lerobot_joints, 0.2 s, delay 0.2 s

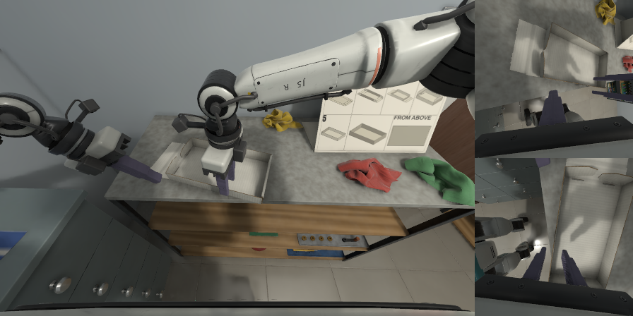R joints 109 7 -108 96 -72 73 11, 395 28 964, 0 0 -100, 96 -29 0, 40. L joints 89 78 -90 121 -74 64 43, 403 223 982, 14 -48 -87, 2 -87 49, 0. Torso joints 385. Base. Head 0 49. Camera 148 0 1351, 66 0 -75, 0 -100 0
{"right_j1.pos": 109.1, "right_j2.pos": 6.6, "right_j3.pos": -108.2, "right_j4.pos": 96.2, "right_j5.pos": -71.8, "right_j6.pos": 72.8, "right_j7.pos": 10.7, "right_grip.pos": 31, "left_j1.pos": 89.4, "left_j2.pos": 77.6, "left_j3.pos": -89.9, "left_j4.pos": 121.3, "left_j5.pos": -74.2, "left_j6.pos": 64.2, "left_j7.pos": 43.3, "left_grip.pos": 0, "t1.pos": 384.5, "forward.pos": 0.0, "left.pos": 0.0, "turn_left.pos": 0.0, "pan.pos": 0.0, "tilt.pos": 48.6}

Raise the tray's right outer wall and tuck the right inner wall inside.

{"right_j1.pos": 109.2, "right_j2.pos": 6.6, "right_j3.pos": -108.3, "right_j4.pos": 96.1, "right_j5.pos": -71.8, "right_j6.pos": 72.8, "right_j7.pos": 10.7, "right_grip.pos": 31, "left_j1.pos": 86.9, "left_j2.pos": 81.3, "left_j3.pos": -90.7, "left_j4.pos": 126.2, "left_j5.pos": -76.4, "left_j6.pos": 56.7, "left_j7.pos": 58.1, "left_grip.pos": 0, "t1.pos": 384.5, "forward.pos": 0.1, "left.pos": 0.0, "turn_left.pos": 0.0, "pan.pos": 0.2, "tilt.pos": 48.5}
